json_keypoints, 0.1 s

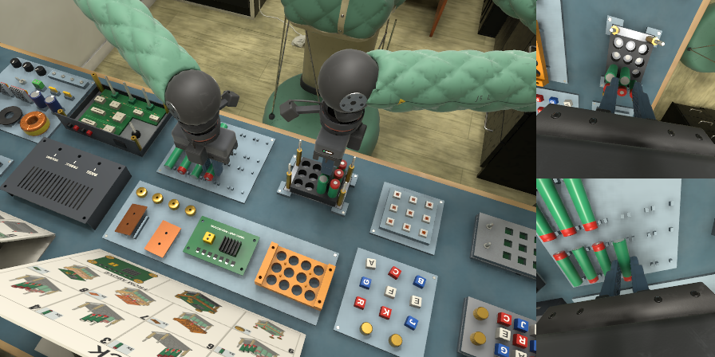R 782 -56 28, 0 1 -100, 0 100 1, 17. L 721 171 89, 1 -1 -100, -100 0 -1, 24. Base. Camera 1134 222 698, -47 -21 -86, -38 93 -1
{"right": {"points": [782.3, -57.0, 148.4, 782.2, -74.3, 28.3, 782.1, -37.6, 28.6]}, "left": {"points": [719.9, 171.5, 209.4, 698.8, 170.8, 89.2, 742.6, 171.0, 89.5]}, "base": [0.0, 0.0, 0.000]}

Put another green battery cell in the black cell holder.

{"right": {"points": [782.1, -57.6, 168.8, 780.2, -65.2, 48.7, 780.4, -45.2, 49.1]}, "left": {"points": [720.9, 171.7, 223.9, 699.9, 171.2, 103.8, 743.6, 171.4, 104.1]}, "base": [-0.1, 0.1, 0.000]}
